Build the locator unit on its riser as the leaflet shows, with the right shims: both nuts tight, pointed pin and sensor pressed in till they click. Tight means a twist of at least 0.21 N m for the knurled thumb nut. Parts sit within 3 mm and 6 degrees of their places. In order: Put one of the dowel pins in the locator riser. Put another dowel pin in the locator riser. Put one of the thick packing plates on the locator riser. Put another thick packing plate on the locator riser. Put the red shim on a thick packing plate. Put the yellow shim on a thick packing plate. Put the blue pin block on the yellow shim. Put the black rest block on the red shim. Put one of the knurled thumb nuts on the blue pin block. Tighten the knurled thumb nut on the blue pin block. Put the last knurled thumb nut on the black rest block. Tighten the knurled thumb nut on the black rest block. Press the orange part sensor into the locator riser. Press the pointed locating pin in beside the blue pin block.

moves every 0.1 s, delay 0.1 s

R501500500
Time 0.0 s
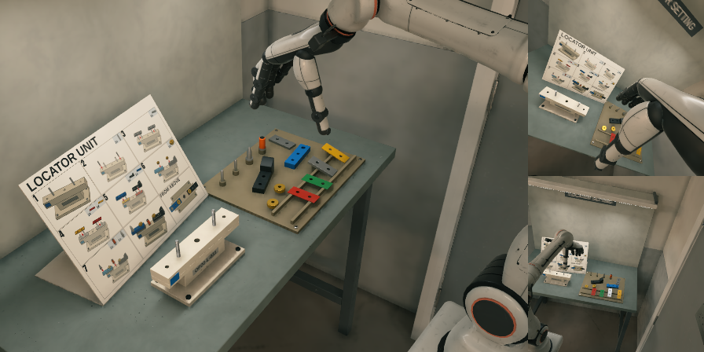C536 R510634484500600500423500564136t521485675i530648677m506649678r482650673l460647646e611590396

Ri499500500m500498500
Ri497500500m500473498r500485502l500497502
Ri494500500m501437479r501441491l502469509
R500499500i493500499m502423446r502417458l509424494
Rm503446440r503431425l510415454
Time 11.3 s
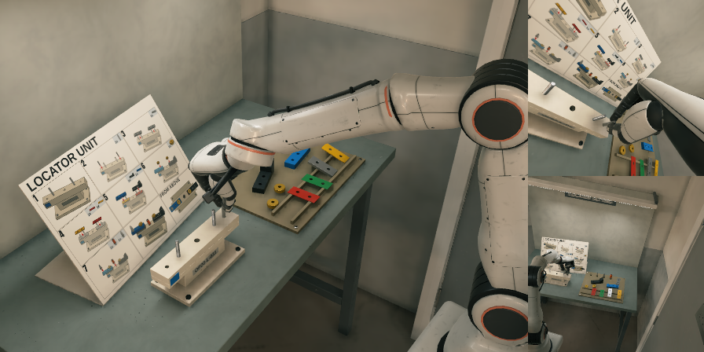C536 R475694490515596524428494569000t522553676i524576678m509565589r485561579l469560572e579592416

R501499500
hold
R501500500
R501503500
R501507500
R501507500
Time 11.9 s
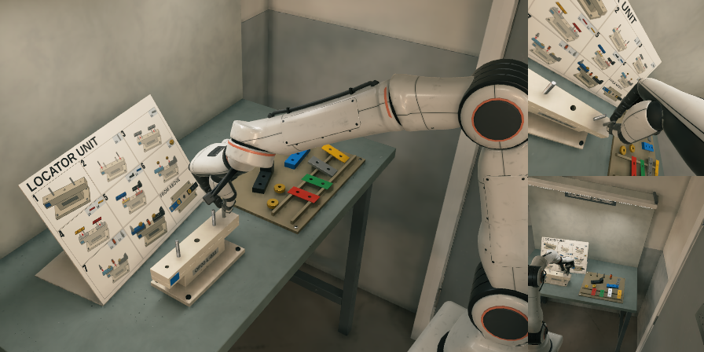C536 R475695490515596524428494569000t522553676i524576678m509565589r485561579l469560572e579592416

R501504500
hold
hold
hold
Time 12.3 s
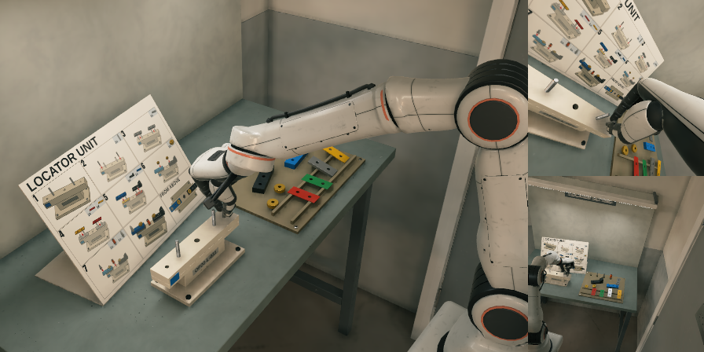C536 R475697491515596524428494569000t522553676i524576678m509565589r485561579l469560572e578592417

Rt501506498i500495498
Rt499500500i500499500
Rt500499500i500501500
Rt500498500i500501500
Rt501498500i500502500
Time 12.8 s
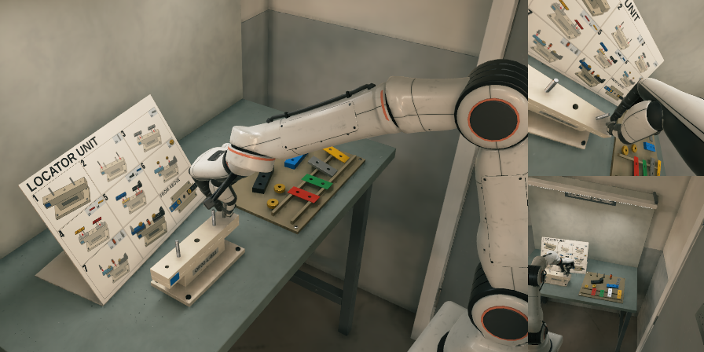C536 R475697491515596524428494569000t521551677i523578679m509565589r485561579l469560572e578592417

Rt501498500i500503500
Rt501492500i499511500m500497505r500498505l501497503
Rt500490500i498513500m500499505l500498504
Rt499493500m500498510r500498510l501497508
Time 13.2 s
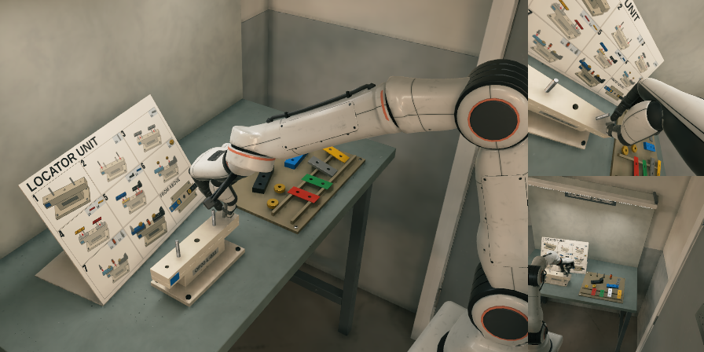C536 R475697491515596524428494569004t522548677i523582678m509564590r485560580l469559573e578592417

Rm500500507r500498507l501499505
Rm500500504r500500505
Rm500500503r500500503l501500502
R501496500m499500503r500500503l500500502
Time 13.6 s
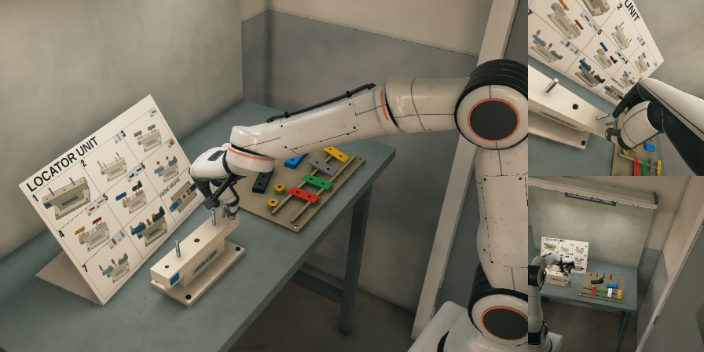C536 R475697491515596524428494569016t521540677i522592678m509562599r486558590l469556580e578592417

R502489500l500500502
R502480500m500500503r500499502l500500502
R502474500m500500503l501500502
R501477500m500500503
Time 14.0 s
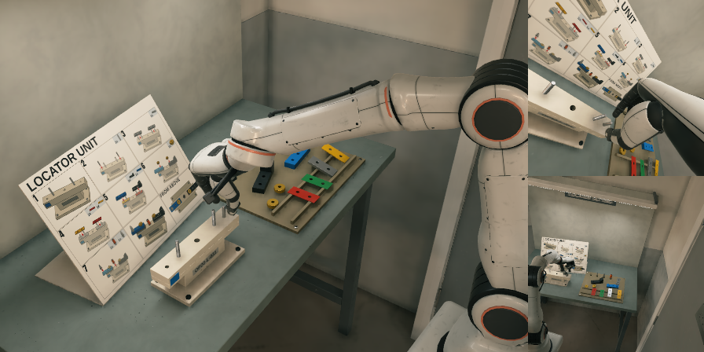C536 R475691491515596524428494569015t521540677i522592678m509562603r486557593l469556583e581592415

R501488500l501499501
hold
hold
hold
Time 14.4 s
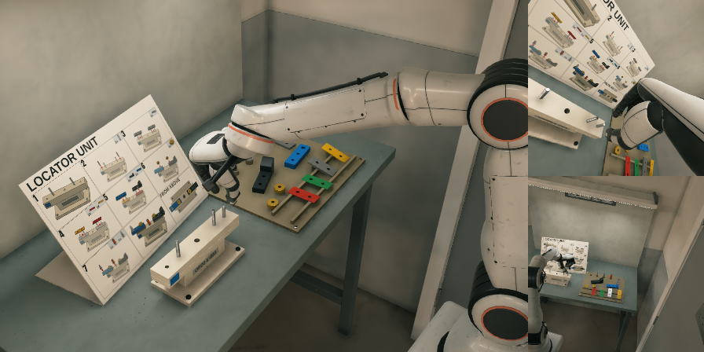C536 R475687491515596524428494569015t521540677i522592678m509562605r486557594l470555584e581591415

R502499516
R503499534
R503500547
R503500552
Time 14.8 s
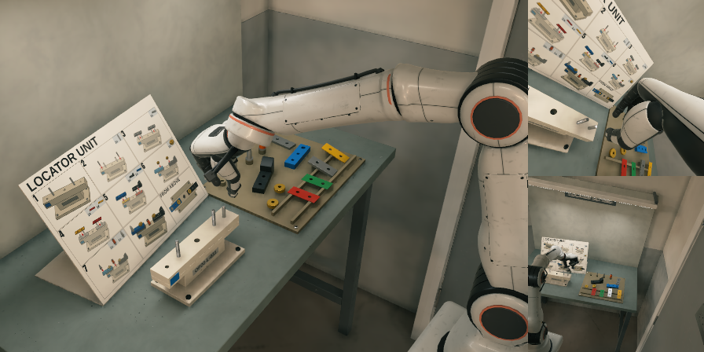C536 R476687500515596524428494569015t521540677i522592678m509562605r486557594l470555584e579592417

R504501553500500501500
R505503553
R505504554
R505505554500500501500
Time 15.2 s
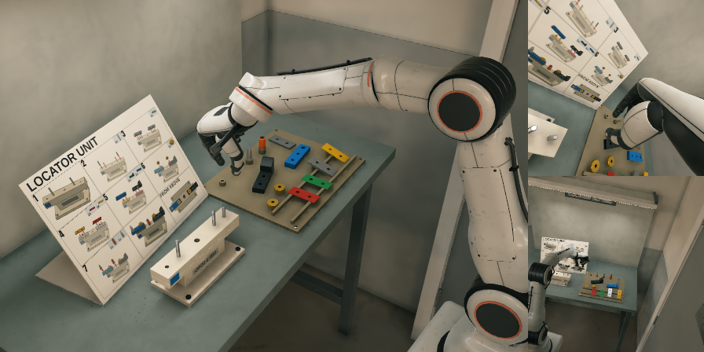C536 R477689526515596522428495569015t521540677i522592678m509562605r486557594l470555584e571597430

R505508552
R505511551
R504517550
R503522546
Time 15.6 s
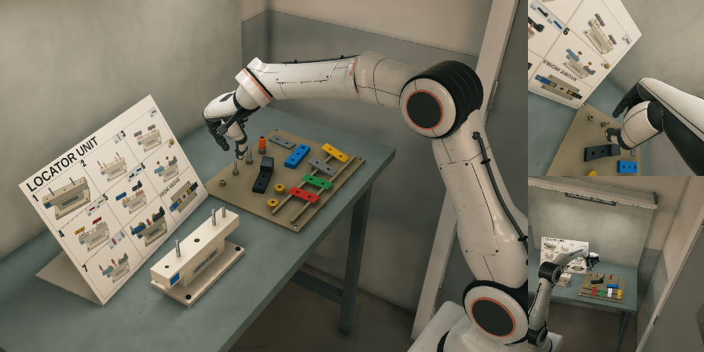C536 R478693545515597521427496569015t521540677i522592678m509562605r486557594l470555584e567603440

R502525533501500501500
R502523520
R502514509
hold
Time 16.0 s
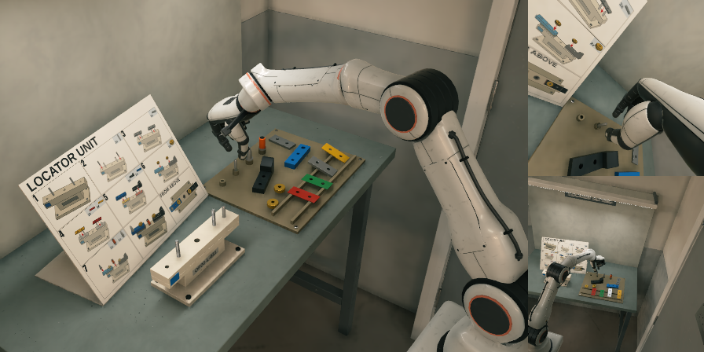C536 R479703558515597521428496569015t521540677i522592678m509562605r486557594l470555584e562611450

hold
hold
hold
hold
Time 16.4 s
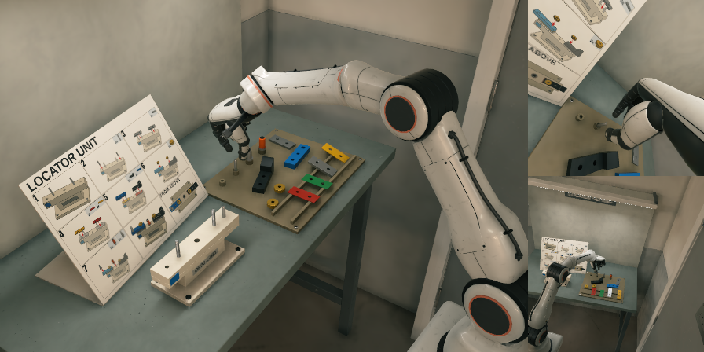C536 R479704559514597522428495569015t521540677i522592678m509562605r486557594l470555584e562611450

R500499499
hold
R500499499
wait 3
R501505499
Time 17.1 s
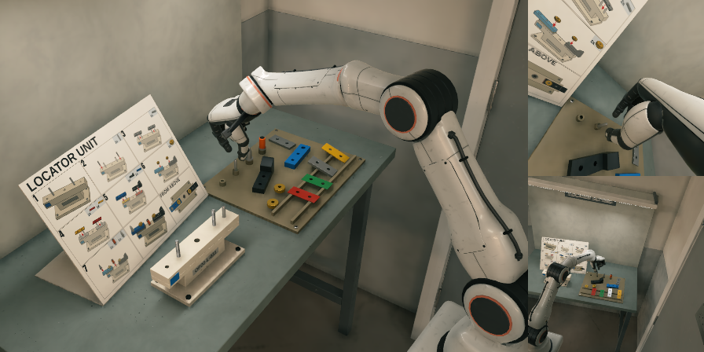C536 R478704558514597522428495569015t521540677i522592678m509562605r486557594l470555584e562611450

R501511499
R501515499
R500514500
R500510500
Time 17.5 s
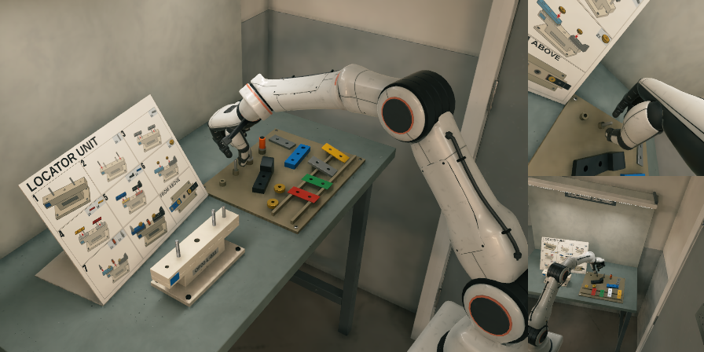C536 R478710558514597522428495569015t521540677i522592678m509562605r486557594l470555584e561613452

R501506499
R501502499500500501500
hold
hold
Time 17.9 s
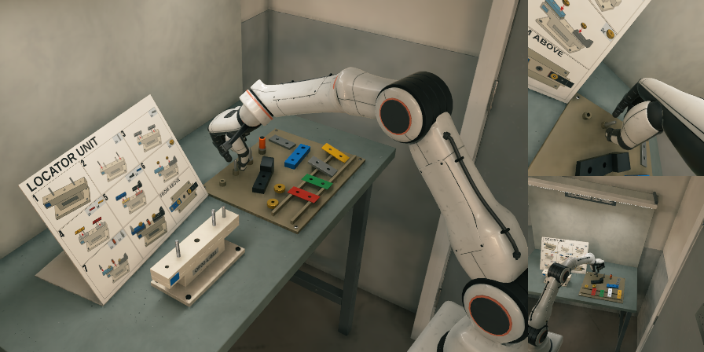C536 R478711558514597522428495569015t521540677i522592678m509562605r486557594l470555584e560613452

hold
hold
R502499500
hold
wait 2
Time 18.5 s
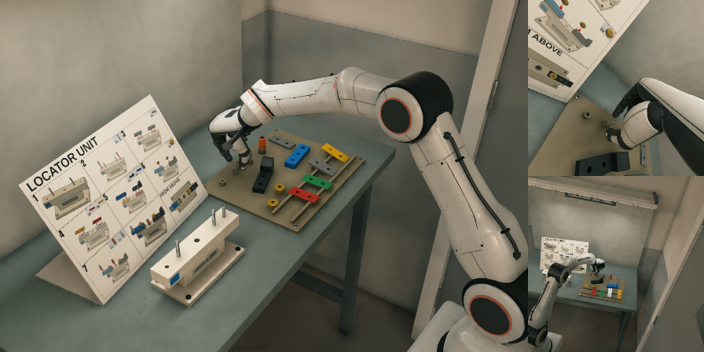C536 R479711558514597522428495569015t521540677i522592678m509562605r486557594l470555584e561613452

Rt500505500i500493500
R501499499
Rt500505500i500493500
Rt500505500i501493500
Rt500504500i501493500
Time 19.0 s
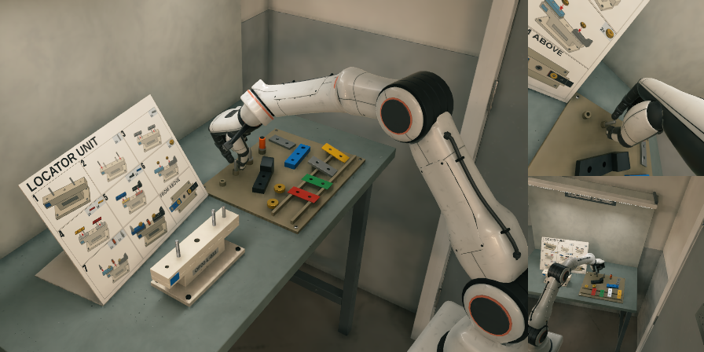C536 R479711558514597522428495569006t521546677i522585679m509562605r486557594l470555584e561613452

Rt500505500i501493500
Rt500505500i501493500
Rt500505500i501494500
Rt500501500
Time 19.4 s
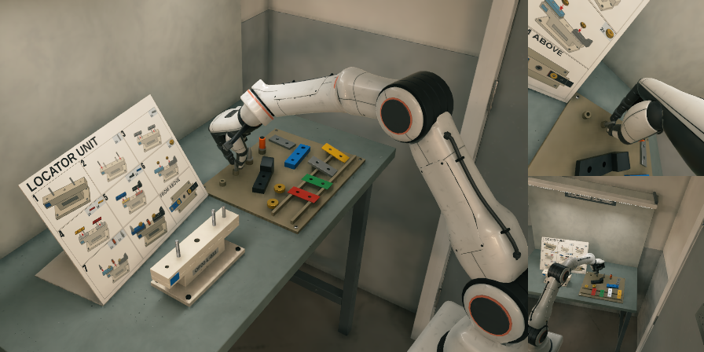C536 R479711558514597522428495569000t521551677i523578680m509562605r486557594l470555584e561613452

Rt501505498i501493497m500500499r500501499l500500499
Rt501510496i501489496m500500495r500500496l501501497
Rt502513496i502488496l501501496
Rt501512496m500500495r500500496l501501496
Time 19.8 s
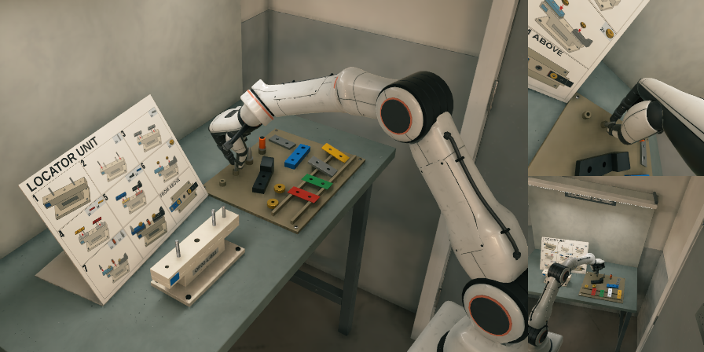C536 R479711558514597522428495569000t521551676i523576679m509562602r486557591l470556582e561613452

Ri502488496m500500496r500500496l501501496
R501498499m500500496r500501496
R501495499m500500496r500501496l500501497
R501492499m500500496r500501496l500501497
